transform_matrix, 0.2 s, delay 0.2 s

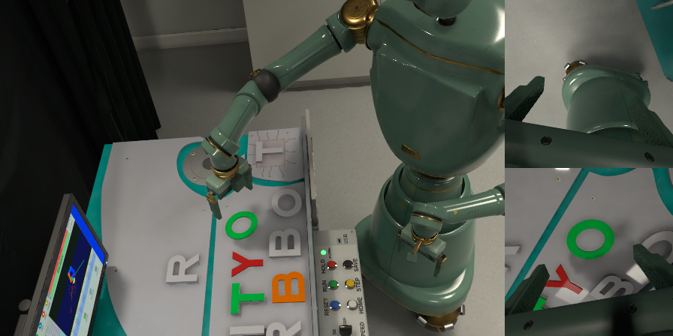R 596 -238 919, 0 0 -100, -100 -8 0, 110. L 281 147 656, 0 0 -100, 0 -100 0, 110. Camera 1076 525 2056, -39 -53 -75, -71 69 -12
right matrix: 0.075 -0.997 0.001 0.596 -0.997 -0.075 -0.001 -0.238 0.002 -0.001 -1.000 0.919; gripper: 0.110
left matrix: 1.000 0.000 -0.003 0.281 0.000 -1.000 0.001 0.147 -0.003 -0.001 -1.000 0.656; gripper: 0.110

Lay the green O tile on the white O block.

right matrix: 0.075 -0.997 0.000 0.595 -0.997 -0.075 0.001 -0.238 -0.001 0.000 -1.000 0.882
left matrix: 1.000 0.000 -0.003 0.282 0.000 -1.000 0.000 0.146 -0.003 0.000 -1.000 0.619
